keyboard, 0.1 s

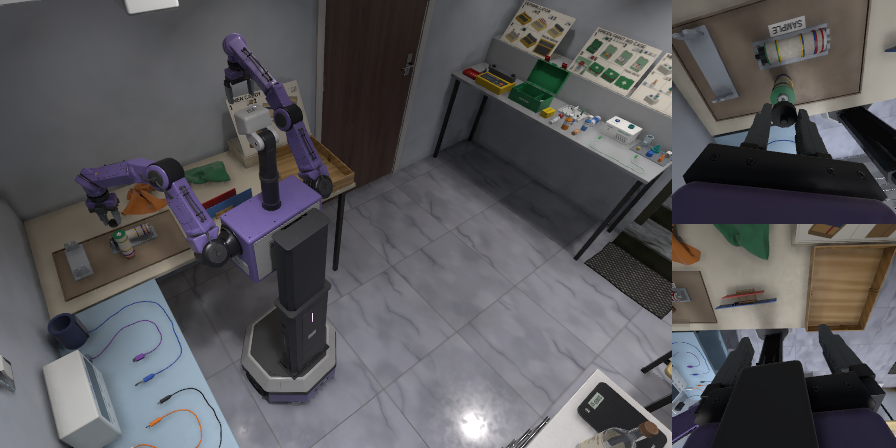R -349 847 1490, 0 100 0, 70 0 72, 94. L -805 1142 1028, 0 100 0, 98 0 21, 35. Base. Camera 1372, 4 73 68, 100 -6 0

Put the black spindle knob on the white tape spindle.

L> x10
